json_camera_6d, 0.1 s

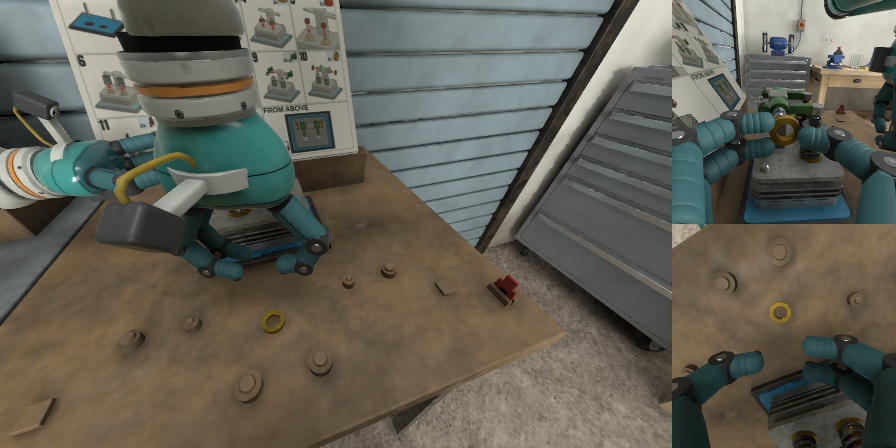R -74 46 227, 1 77 64, -100 -5 7, 29, tips 0 -24 129, 12 22 130, -12 22 130. L -195 -87 294, 97 -16 16, 23 63 -74, 17, tips 0 19 130, 12 -15 131, -12 -15 130. Base. Head -17 40. Camera 252, 0 -77 -64
{"right": {"position": [-0.074, 0.046, 0.227], "rotation": [-0.081, 0.640, -0.764, -0.997, -0.046, 0.067], "gripper": 0.029, "thumb": [0.000, -0.024, 0.129], "index": [0.012, 0.022, 0.130], "middle": [-0.012, 0.022, 0.130]}, "left": {"position": [-0.195, -0.087, 0.294], "rotation": [-0.020, -0.760, -0.649, 0.228, 0.629, -0.743], "gripper": 0.017, "thumb": [0.000, 0.019, 0.130], "index": [0.012, -0.015, 0.131], "middle": [-0.012, -0.015, 0.130]}, "base": [0.000, 0.000, 0.000], "head": [-0.298, 0.696]}

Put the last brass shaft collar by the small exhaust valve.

{"right": {"position": [-0.072, 0.083, 0.237], "rotation": [-0.088, 0.640, -0.763, -0.996, -0.049, 0.073], "gripper": 0.030, "thumb": [0.000, -0.025, 0.130], "index": [0.012, 0.023, 0.131], "middle": [-0.012, 0.023, 0.131]}, "left": {"position": [-0.195, -0.086, 0.294], "rotation": [-0.018, -0.761, -0.649, 0.230, 0.628, -0.743], "gripper": 0.002, "thumb": [0.000, 0.014, 0.126], "index": [0.012, -0.010, 0.128], "middle": [-0.012, -0.011, 0.128]}, "base": [0.000, 0.000, 0.000], "head": [-0.296, 0.696]}
